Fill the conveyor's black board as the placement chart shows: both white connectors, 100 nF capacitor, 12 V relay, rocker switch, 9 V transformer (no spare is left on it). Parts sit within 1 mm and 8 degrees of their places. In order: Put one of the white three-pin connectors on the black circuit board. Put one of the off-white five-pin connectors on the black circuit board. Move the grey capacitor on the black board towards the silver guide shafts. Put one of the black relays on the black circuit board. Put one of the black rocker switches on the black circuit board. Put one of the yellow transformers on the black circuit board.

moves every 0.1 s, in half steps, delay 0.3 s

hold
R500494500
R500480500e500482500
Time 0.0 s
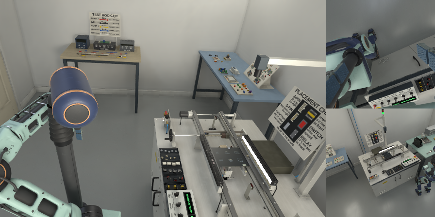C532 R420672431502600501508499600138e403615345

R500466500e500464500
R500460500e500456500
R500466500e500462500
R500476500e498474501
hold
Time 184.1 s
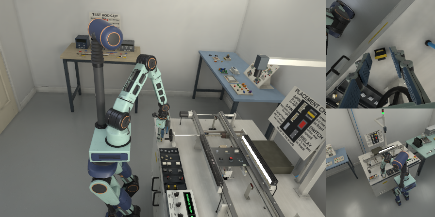C532 R522764574503600500541499591043e489614558

R496504501487500475500
R499502503490500476500
R498502501491500480500
R498502501493500486500
R500506500497500491500
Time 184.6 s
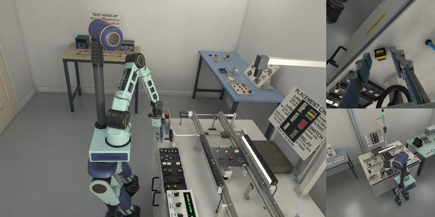C532 R521765574522597491541499591043e470618569

R502508499
R499506498
hold
hold
hold
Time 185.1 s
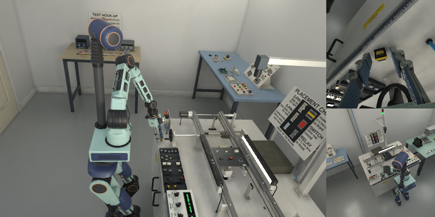C532 R521767574533593486541499591043e456624575

R500500500500500500475
hold
hold
hold
hold
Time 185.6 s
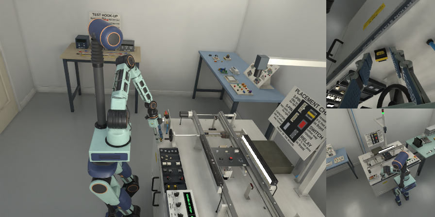C532 R521767574533593486541499591033e456624575

hold
hold
R500500500500500500490
hold
hold
hold
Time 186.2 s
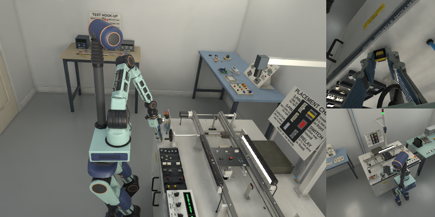C532 R521767574533593486541499591023e456624575

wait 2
Re511496496
Re523490492
Re526490491
Re526490491
Re526492489
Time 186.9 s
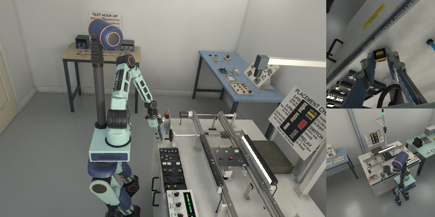C532 R521767574533593486541499591023e457623575

Re524492490
Re524492490
R500502500e526492491
Re528492488
Re528492488
